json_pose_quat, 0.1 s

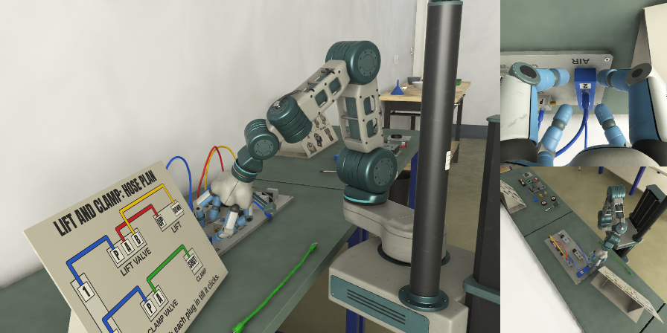R 424 286 85, 48 17 -86, 33 88 35, 56, tips 0 -39 158, 37 0 158, 0 36 158, -37 0 157. Base. Camera -463 916 521, 74 -62 -26, -65 -76 -3
{"arm": {"position": [0.424, 0.286, 0.085], "rotation": [0.225, 0.207, 0.942, 0.137], "gripper": 0.056, "thumb": [0.000, -0.039, 0.158], "index": [0.037, 0.000, 0.158], "middle": [0.000, 0.036, 0.158], "ring": [-0.037, 0.000, 0.157]}, "base": [0.000, 0.000, 0.000]}

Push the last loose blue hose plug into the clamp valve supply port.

{"arm": {"position": [0.415, 0.262, 0.088], "rotation": [0.209, 0.166, 0.957, 0.115], "thumb": [0.000, -0.038, 0.157], "index": [0.038, 0.000, 0.157], "middle": [0.000, 0.037, 0.158]}}
